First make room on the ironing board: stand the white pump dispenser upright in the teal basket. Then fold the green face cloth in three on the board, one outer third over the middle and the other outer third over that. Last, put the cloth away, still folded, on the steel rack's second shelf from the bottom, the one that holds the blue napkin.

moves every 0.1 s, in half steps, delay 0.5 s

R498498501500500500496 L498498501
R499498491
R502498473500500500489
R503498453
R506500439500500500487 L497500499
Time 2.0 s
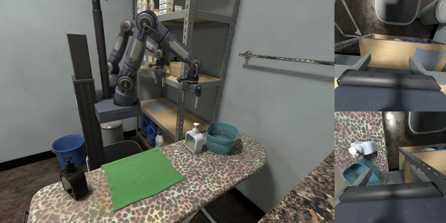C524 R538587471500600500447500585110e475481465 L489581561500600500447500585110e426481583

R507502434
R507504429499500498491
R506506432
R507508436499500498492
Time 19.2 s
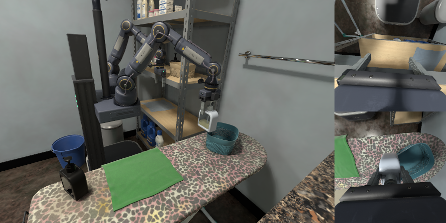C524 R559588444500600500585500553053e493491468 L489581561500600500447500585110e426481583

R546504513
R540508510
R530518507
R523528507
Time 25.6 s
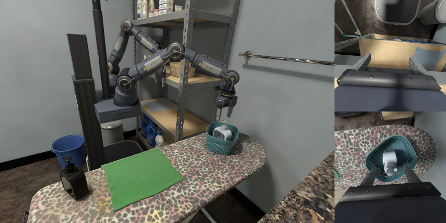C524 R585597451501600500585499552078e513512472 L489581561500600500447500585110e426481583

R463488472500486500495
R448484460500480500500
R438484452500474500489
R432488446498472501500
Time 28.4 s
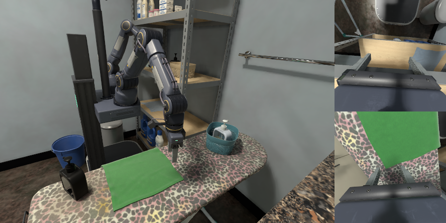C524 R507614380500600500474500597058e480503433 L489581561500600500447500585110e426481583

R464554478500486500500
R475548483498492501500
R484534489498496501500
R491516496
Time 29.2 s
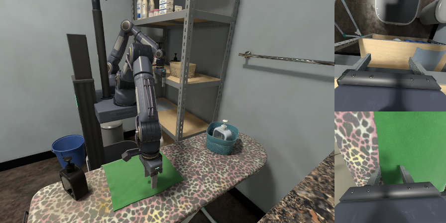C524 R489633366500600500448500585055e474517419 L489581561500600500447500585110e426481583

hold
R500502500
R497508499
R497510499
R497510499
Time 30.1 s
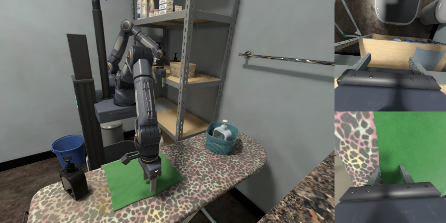C524 R488635366500600500448500585055e474519418 L489581561500600500447500585110e426481583

R498506501
R500506500
R500506500
R498506501
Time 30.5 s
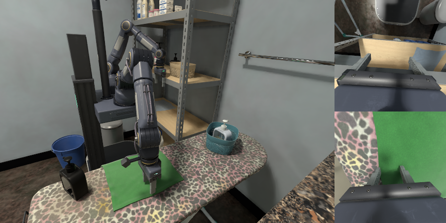C524 R488638366500600500448500585055e474520417 L489581561500600500447500585110e426481583

R498504501
R498502501
R497502499
R497504499
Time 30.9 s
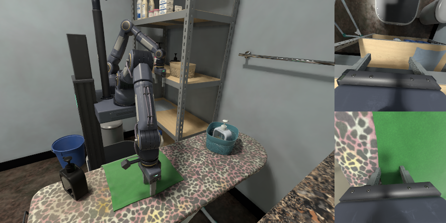C524 R488639365500600500448500585055e474522416 L489581561500600500447500585110e426481583

R497504499
R498498501
hold
hold
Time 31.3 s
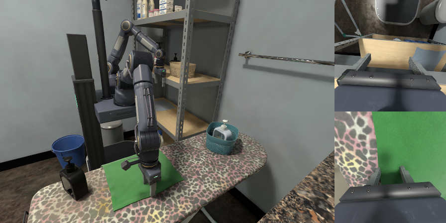C524 R488640365500600500448500585055e474523416 L489581561500600500447500585110e426481583

hold
hold
hold
hold
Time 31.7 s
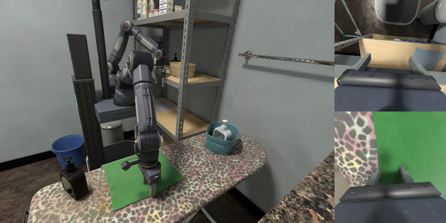C524 R488640365500600500448500585055e474523416 L489581561500600500447500585110e426481583

R497500499
R497502499
R498504501
R498504501500498500494
R499504498
R501504497502500499490
R502504496
R502504496499500498492
R501504494
R502504496500500500496
R503504493
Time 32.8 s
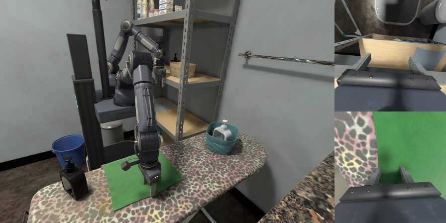C524 R488641365500600500447500585053e474523416 L489581561500600500447500585110e426481583

R504504495500500500494
R504504495
R502504496
R502504496
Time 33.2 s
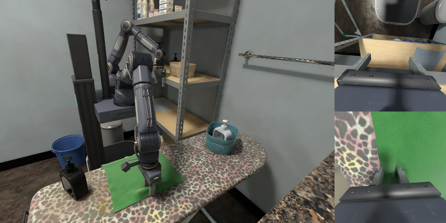C524 R489641364500600500447500585035e474524415 L489581561500600500447500585110e426481583

hold
hold
R500504500499500498504
hold
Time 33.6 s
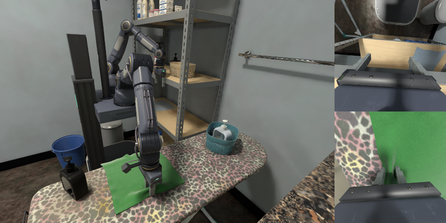C524 R489641363500600501448499585029e474525415 L489581561500600500447500585110e426481583

hold
R501504497497500499494
R502504496
R502502496500500500490
R504504495500500500490
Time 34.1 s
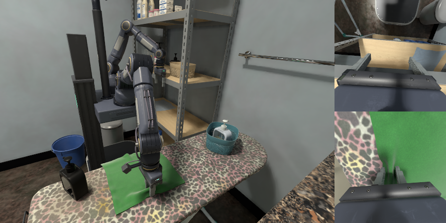C524 R490641363500600501448499585029e474525415 L489581561500600500447500585110e426481583

R504504495500500500490
R504504495
R503504493499500498490
hold
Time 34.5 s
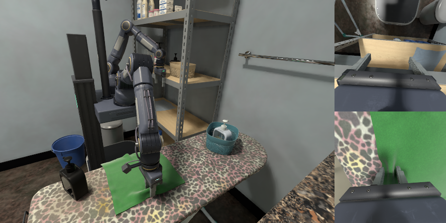C524 R490641362500600500448500585030e474525415 L489581561500600500447500585110e426481583

R503504493
R502504496500500500493
R504504495500500500493
R502504496
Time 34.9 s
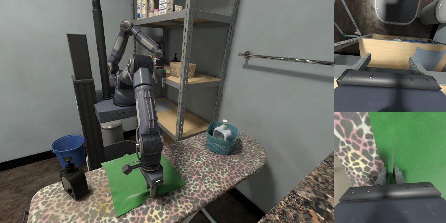C524 R490641362500600501448499585023e475526415 L489581561500600500447500585110e426481583

R502504496
hold
hold
hold
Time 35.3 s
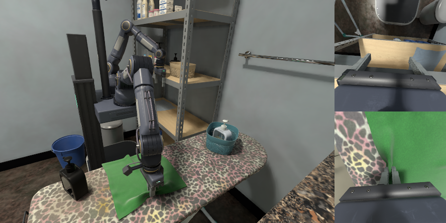C524 R491641360500600500448500585008e475527414 L489581561500600500447500585110e426481583

R501498497
R504496495
R507496488
R509494485
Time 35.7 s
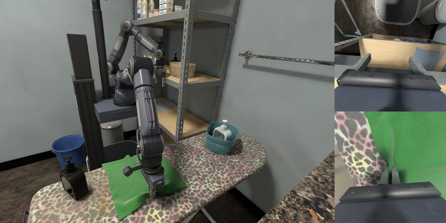C524 R491641360500600501448500585008e475528414 L489581561500600500447500585110e426481583

R510494482
R509496485497500499500
R503496493490500495500
R497496502481500489500
R491494508476500485500
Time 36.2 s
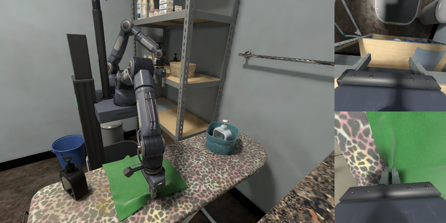C524 R493640358500600500448500585008e475529414 L489581561500600500447500585110e426481583

R491494513476500485500
R491494513477500486500
R491494513477500486500
R490496511479500485500
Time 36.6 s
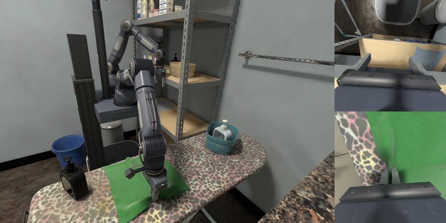C524 R494640356502600496448505585008e475529414 L489581561500600500447500585110e426481583

R491496513479500485500
R490496514480500487500
R491494515478500488500
R491494515478500488500
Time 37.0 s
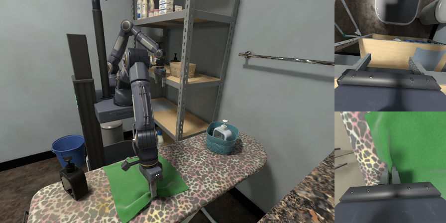C524 R493639358514596477449527582008e469519416 L489581561500600500447500585110e426481583

R491496515480498487500
R489496516480498487500
R489496516480500487500
R489494516480500487500e461516491
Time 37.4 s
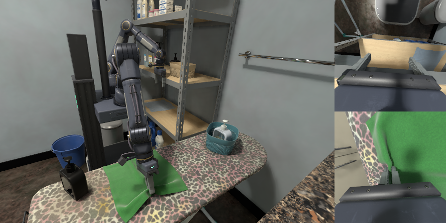C524 R491638361523590463453544577008e459515414 L489581561500600500447500585110e426481583

R489496516481500489500e482512495
R490496521481500489500e494512494
R490496521482500487500e495516492
R487494520482500487500e495518492
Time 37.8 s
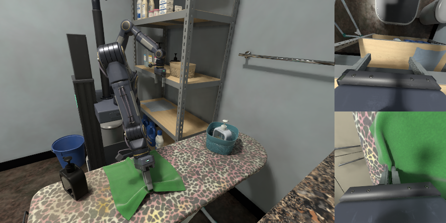C524 R489637364531581450457559569008e445518411 L489581561500600500447500585110e426481583

R486494519482500487500e495520492
R485494521481500489500e501522490
R487492520484500489500e508520490
R493494512490500495500
